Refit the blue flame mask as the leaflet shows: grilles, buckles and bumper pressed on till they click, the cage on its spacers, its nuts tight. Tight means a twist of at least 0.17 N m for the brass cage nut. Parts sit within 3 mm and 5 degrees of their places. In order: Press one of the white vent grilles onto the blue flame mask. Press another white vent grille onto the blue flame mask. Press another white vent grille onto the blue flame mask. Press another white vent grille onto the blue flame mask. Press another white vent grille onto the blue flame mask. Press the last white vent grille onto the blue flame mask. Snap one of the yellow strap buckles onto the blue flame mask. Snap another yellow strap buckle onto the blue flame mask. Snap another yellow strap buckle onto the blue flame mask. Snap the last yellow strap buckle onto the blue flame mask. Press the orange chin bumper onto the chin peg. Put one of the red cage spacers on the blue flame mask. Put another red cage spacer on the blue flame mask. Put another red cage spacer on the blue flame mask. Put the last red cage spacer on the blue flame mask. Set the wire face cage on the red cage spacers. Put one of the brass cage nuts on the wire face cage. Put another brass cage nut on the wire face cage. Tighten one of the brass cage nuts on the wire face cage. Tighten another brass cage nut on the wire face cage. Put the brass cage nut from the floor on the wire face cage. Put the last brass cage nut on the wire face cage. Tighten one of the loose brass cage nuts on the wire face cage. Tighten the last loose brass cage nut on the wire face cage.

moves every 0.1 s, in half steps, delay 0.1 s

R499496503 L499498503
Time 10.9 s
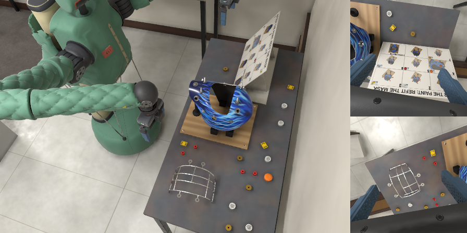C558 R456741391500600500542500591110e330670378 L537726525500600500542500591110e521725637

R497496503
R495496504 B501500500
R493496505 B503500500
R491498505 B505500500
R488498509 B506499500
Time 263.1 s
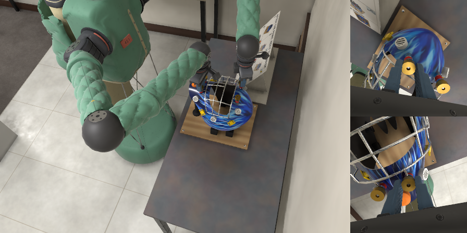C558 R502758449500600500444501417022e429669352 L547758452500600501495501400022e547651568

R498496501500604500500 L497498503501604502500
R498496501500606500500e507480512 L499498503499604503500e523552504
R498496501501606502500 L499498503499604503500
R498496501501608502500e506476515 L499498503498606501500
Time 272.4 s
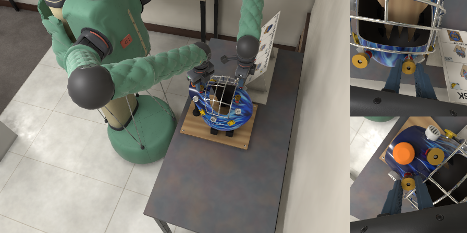C558 R502758448501600500581499558022e428639369 L547758452500600500540500592022e560684576

R497498503498606501500e514460542 L499498503500604500500e507528495
R497498503498582501500 L499498503498582501500
R499498503500538500500 L499498503498538501500
hold
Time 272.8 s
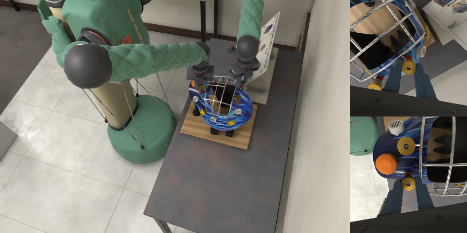C558 R502758448501600500598499480022e428629377 L547758452500600500594500533022e561688577

hold
R499498503500500500514 L499498503500500500514
R499498503500500500512 L499498503500500500512
hold
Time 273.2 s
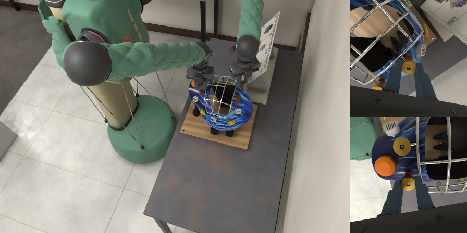C558 R502758448500600500597499476022e428629378 L547758452500600499596501529022e561688577

hold
hold
hold
R499496503500494500500 L498496501500492500500
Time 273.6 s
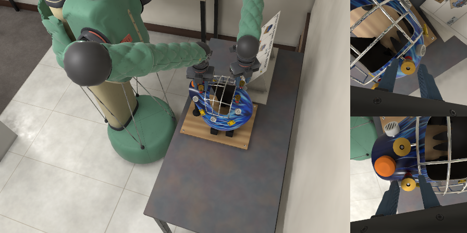C558 R502759448500600500597500476034e428629377 L547758452500600500596501530034e561688577

R497496503500462500500e511570445 L498496501500456500500
R497498503500430500500e512632397 L498498501502418499500e498488490
R499500496500414500500e512632406 L497498499502400499500
R498500494500410500500 L497498499500396500500
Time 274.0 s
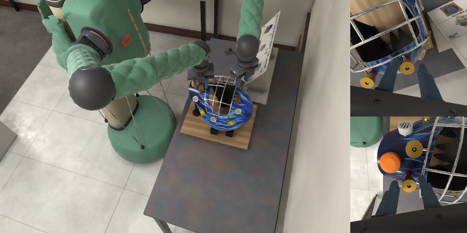C558 R502758449500600500599500511034e428642367 L547758452500600500576500566034e561686576

R498498501500412500500 L497496503500398500500e496488491
R498496507500412500500 L498496507500396500500
R498496507500412500500e511534485 L498494505500396500500e494486489
R499498503498410501500 L498496501500396500500
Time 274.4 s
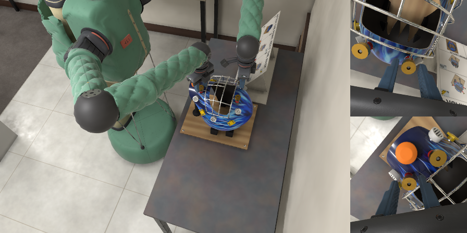C558 R502758449500600500572500570034e428654358 L547758452500600500509500600034e560682576

R498498501500410500500e510532488 L500498500499396498500e495482487
R498498501500412500500 L500498500499396498500
R499496503500412500500 L499496503500396500500e494482489
R500498504500410500500e509530490 L497496503500396500500
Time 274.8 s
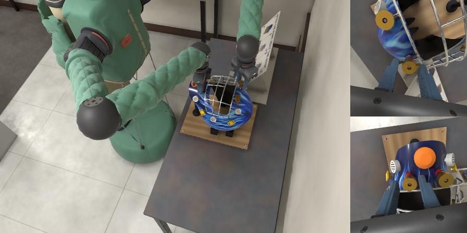C558 R502758448500600500522500598034e428660356 L547758452500600500444500583034e558676575

R499498503500412500500 L499496503500398500500
R499496503499412498500e509528490 L499496503500396500500e492480486
R501496502499414498500 L499498503500398500500
R499496503500410500500e511526494 L499494503499396498500
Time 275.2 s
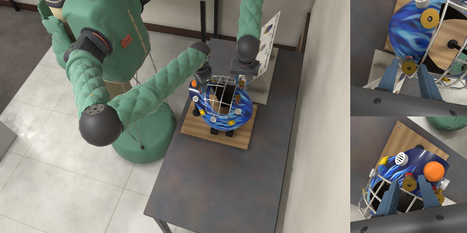C558 R502758448501600500449500586034e428665353 L547758452500600501401500510034e556670574

R499500503498412501500 L497498503500396500500
R500496504500412500500 L499496503500396500500e488474481
R498498505500412500500 L500496504500398500500
R499498503500410500500e509524495 L499494503500396500500
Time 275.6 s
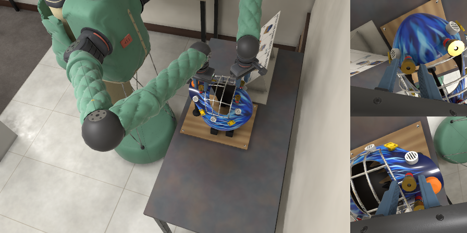C558 R502758448500600500407500536034e429669352 L547758452499600500423500437034e553663572

R499498503500414500500 L499498503502398499500
R499496503499414498500e507522495 L499496503502398499500e482470475
R499496503499410498500 L499498503500396500500
R499496503500412500500e507522495 L499496503499398498500
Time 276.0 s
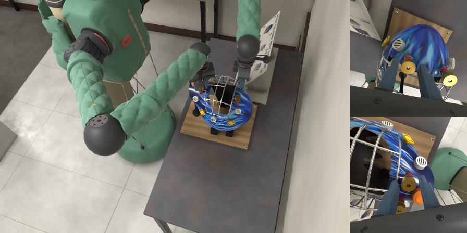C558 R502758448500600500404500471034e429673350 L547758452499600501488501401034e549655569

R499498503498412501500 L499496503500396500500
R499498503500412500500 L499496503500396500500e477466468
R500498504500412500500 L500498504502398499500
R499498503499418498500e508518499 L499496503502404499500
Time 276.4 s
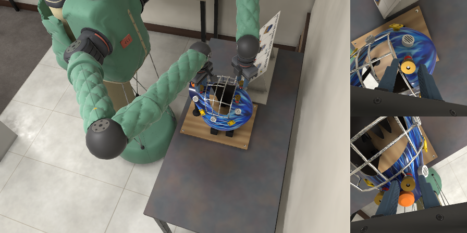C558 R502758448500600500443500418034e430677349 L547758452499600500562501421034e543645565

R497498503499448498500 L499496503500438500500
R497496503500482500500
R500496504
R501496504500500500466 L500498504500500500466
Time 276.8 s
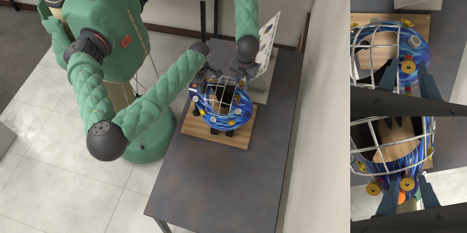C558 R502758448500600500471500404034e430679348 L547758452499600500586501449034e539639562

L499498503
hold
hold
R496498501498508501500 L498496501500508500500
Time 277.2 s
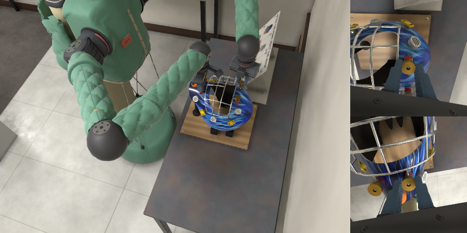C558 R502758449500600500471500404022e430679348 L547758452499600500586501449022e539639562

R496498501498542501500 L498496501500544500500
R496498501500580500500e504492505 L498498501498584501500
R496498501500598500500 L498498501498602501500
R496498501500600500500e505488509 L498498501498604501500
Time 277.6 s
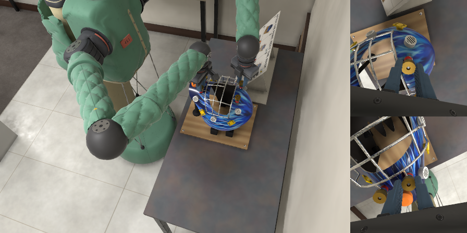C558 R502758449500600500444500417022e430678349 L547758452499600501566501425022e542643564

R496498501500602500500 L498498501498606501500e535558513
R496498501501598502500 L496498501498604501500
R496498501501600502500e505488509 L496498501498606501500
R498498501500602500500 L496498501499606503500
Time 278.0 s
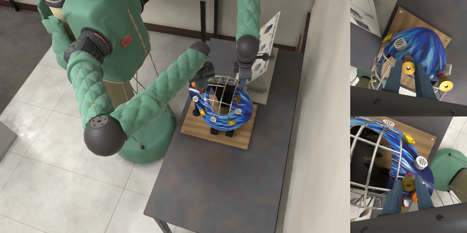C558 R502758449500600501401500485022e429674350 L547758452500600501485501401022e548652568

R498498501498602501500e508482510 L497498503499606503500e526554507
R498498501498602501500 L497498503499606503500
R498498501500602500500e506482511 L497498503499606503500
R498498501500602500500 L497498503499606503500e520548503
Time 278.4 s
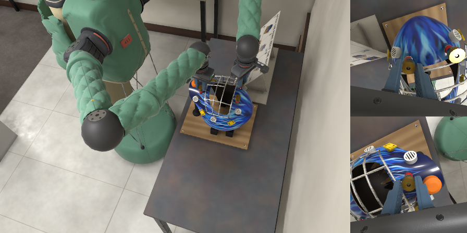C558 R502758449501600500418500557022e429669352 L547758452500600501419501441022e552661571

R498498501499600503500 L497498503498604501500
R498498501499602503500e509484512 L500498504500606500500
R500498500500602500500 L500498504501606502500
R500498500500600500500e507480512 L500498504501604502500e515540499
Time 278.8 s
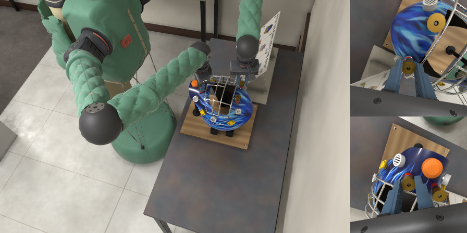C558 R502758449500600500470500595022e429664354 L547758452500600501400500506022e556669574

R500498500500600500500 L500498504500604500500
R500498500498602501500e508478514 L500498504500606500500
R500498500498600501500 L500498504500604500500e511536500
R500498500498600501500 L501498504501606502500
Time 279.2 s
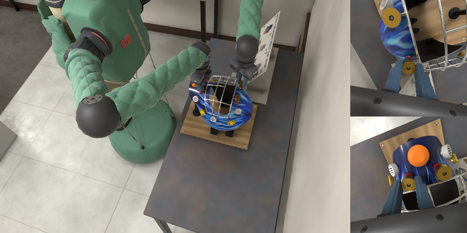C558 R502758449500600501551499586022e428658356 L547758452501600500441500581022e558676575

R500498500498602501500e507474519 L501498504501606502500e512536498
R500498500498594501500 L499498503498598501500
R498498501499560498500 L496498501500562500500
R497498503499522498500 L497498503500522500500
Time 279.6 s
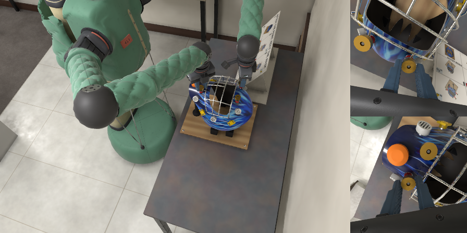C558 R502758448500600500594500534024e428652360 L547758452500600500509500600024e560681576

hold
hold
R497498503500546500500e508488510 L499498503500536500500e503512492
R497498503500582500500 L499498503500566500500
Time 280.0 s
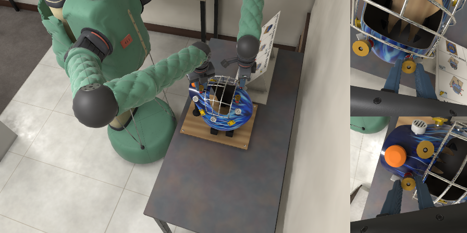C558 R502758448501600500595500530024e428651360 L547758452500600500514500599023e560682576

R499496503500560500500 L499498503500548500500
R498496501500522500500
R498496501500504500500 L499498503500504500500
hold
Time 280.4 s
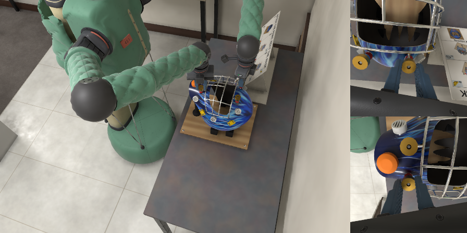C558 R502759448501600500600499491022e428647363 L547758452500600500544500590023e560684576

R498496501500502500514 L497498503500502500514
R498496501500502500512 L497498503500502500511
hold
R498496501498500501500 L499498503
R499494503 L499494503
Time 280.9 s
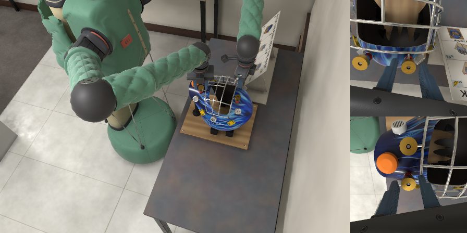C558 R502758448501600500600499490036e428648362 L547758452500600500545500589034e560684576

R500482504 L499482503
R498464505500500500535e494492502 L501464502500500500536
R495440504e482482503 L503442501
R491424504e472480500 L505424502
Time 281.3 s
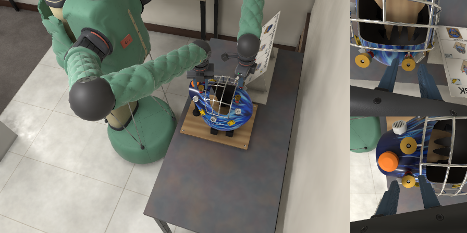C558 R502755448500600500600500490034e426646363 L547755452499600500545500589037e560683577

R482414503e463482497 L515412505
R473418502e457484495 L524418506
R470434501e464490494 L527434505
R472454500e474496493 L526454505
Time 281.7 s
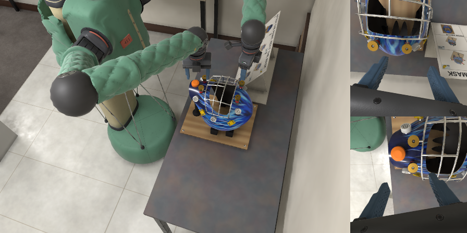C558 R498738449501600500600499490069e416640363 L550738452500600500545500589070e558675578

R483476500e490500495 L517476504
hold
hold
hold
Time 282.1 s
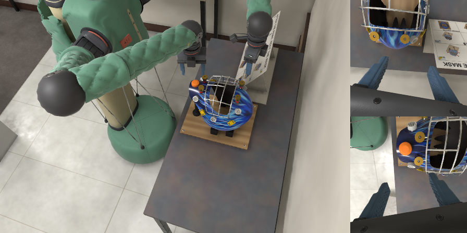C558 R495732448500600500600500490069e411638362 L554732453499600500545500589070e557673579

hold
hold
R498496505 L497496503
hold
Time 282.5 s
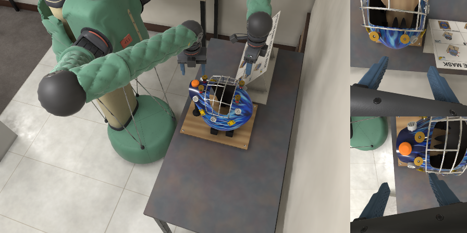C558 R495732448500600500600500490069e411638362 L554732453499600500545500589070e557673579

L497498503
hold
hold
hold
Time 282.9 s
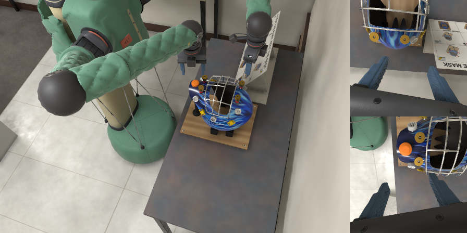C558 R495732448500600500600500490069e411638362 L554732453499600500545500589070e557673579

hold
hold
hold
hold
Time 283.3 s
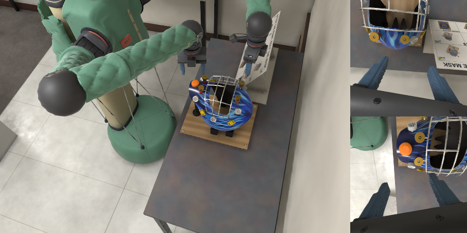C558 R495732448500600500600500490069e411638362 L554732453499600500545500589070e557673579

done
